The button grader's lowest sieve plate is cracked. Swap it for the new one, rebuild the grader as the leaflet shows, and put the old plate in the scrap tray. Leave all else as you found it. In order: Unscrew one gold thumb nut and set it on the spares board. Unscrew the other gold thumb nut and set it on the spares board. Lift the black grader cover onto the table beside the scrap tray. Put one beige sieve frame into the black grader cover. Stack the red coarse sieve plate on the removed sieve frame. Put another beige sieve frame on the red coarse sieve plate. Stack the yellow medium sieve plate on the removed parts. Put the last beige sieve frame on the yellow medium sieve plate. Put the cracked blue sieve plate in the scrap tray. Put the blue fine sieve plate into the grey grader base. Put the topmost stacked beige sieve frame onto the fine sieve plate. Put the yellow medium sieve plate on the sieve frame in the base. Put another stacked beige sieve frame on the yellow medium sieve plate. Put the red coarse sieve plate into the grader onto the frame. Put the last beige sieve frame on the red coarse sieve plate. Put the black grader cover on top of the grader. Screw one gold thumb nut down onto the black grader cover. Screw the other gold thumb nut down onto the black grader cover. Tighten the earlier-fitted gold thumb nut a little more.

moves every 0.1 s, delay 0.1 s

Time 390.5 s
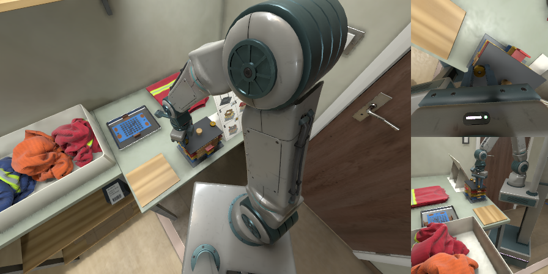C557 R478644339499600500529501596026e520522294 E506557

hold
R499501501500501500492
hold
R499501501500503500500
R499501501500509500500
R499501502500516500500
R499501502500513500500
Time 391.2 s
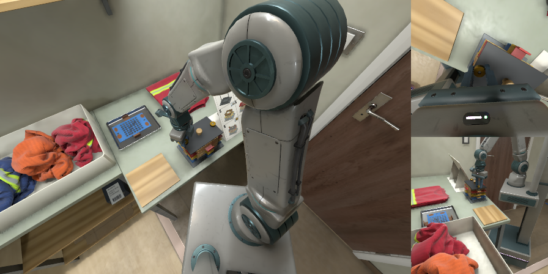C557 R478644339499600500534501594025e520522294 E506557

hold
hold
R499501501500510500500
R499501501500516500500
R499501501500513500500
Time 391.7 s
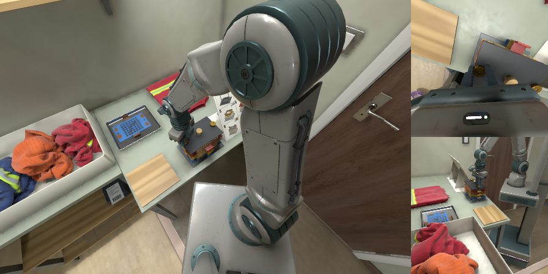C557 R478644339499600500548501588025e519522294 E506557

hold
hold
R499501501500510500500
R499501501500517500500
R499501501500514500500
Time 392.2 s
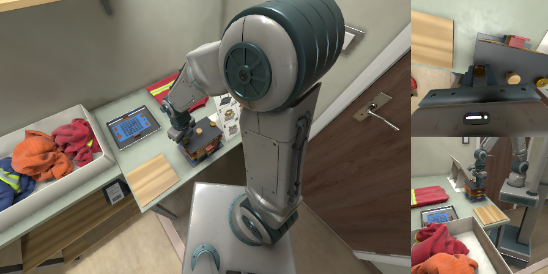C557 R478644339499600500560501580025e519522293 E506557

hold
hold
R499501501500510500500
R499500501500516500500e495500496
R499500501500513500500
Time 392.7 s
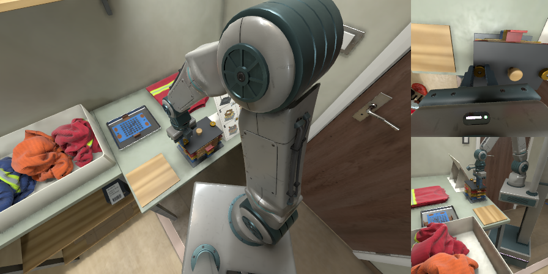C557 R478644339499600500571501570026e518522293 E506557

hold
hold
R499500501500510500500
R499500501500520500500
R500500501500533500500
